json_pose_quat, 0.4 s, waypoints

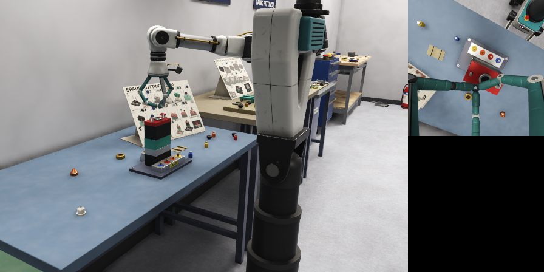R 604 -305 218, 0 0 -100, 7 100 0, 11, tips 0 -11 167, 11 6 168, -10 5 168. Base. Camera -237 823 548, 47 -84 -29, -87 -49 3
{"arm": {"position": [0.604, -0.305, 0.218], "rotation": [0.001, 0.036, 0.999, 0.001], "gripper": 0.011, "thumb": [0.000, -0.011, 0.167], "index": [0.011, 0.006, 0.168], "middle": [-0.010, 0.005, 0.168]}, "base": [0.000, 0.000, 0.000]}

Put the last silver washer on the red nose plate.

{"arm": {"position": [0.594, -0.324, 0.212], "rotation": [-0.001, -0.004, 1.000, -0.003], "gripper": 0.000, "thumb": [0.000, -0.005, 0.164], "index": [0.002, 0.001, 0.163], "middle": [-0.001, 0.000, 0.163]}}
